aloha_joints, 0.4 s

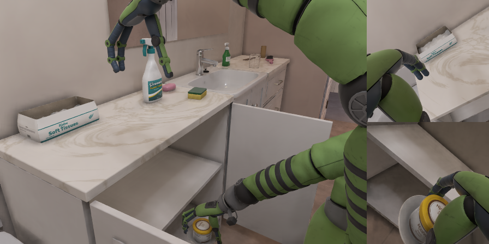R joints -92 74 -55 125 -35 -16 88, 479 99 500, 10 -2 -99, 98 18 9, 104, tips 15 -16 145, 23 102 144, 6 103 144. L joints -12 5 9 66 -29 79 12, 554 281 1093, 0 0 -100, -100 0 0, 118, tips 15 27 141, 23 -110 144, 6 -110 144. Torso joints 121. Camera 177 723 1206, 49 -79 -38, -85 -53 0
[-0.203, 0.081, 0.161, 1.155, -0.510, 1.376, 0.203, 1.00, 0.015, 0.027, 0.141, 0.023, -0.110, 0.144, 0.006, -0.110, 0.144, -1.599, 1.292, -0.968, 2.187, -0.611, -0.276, 1.532, 0.88, 0.015, -0.016, 0.145, 0.023, 0.102, 0.144, 0.006, 0.103, 0.144, 0.121]

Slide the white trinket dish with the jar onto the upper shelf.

[-0.202, 0.081, 0.161, 1.157, -0.510, 1.374, 0.203, 1.00, 0.015, 0.027, 0.141, 0.023, -0.110, 0.144, 0.006, -0.110, 0.144, -1.561, 1.292, -0.982, 2.175, -0.625, -0.295, 1.514, 0.75, 0.016, -0.001, 0.149, 0.022, 0.088, 0.145, 0.005, 0.095, 0.144, 0.121]
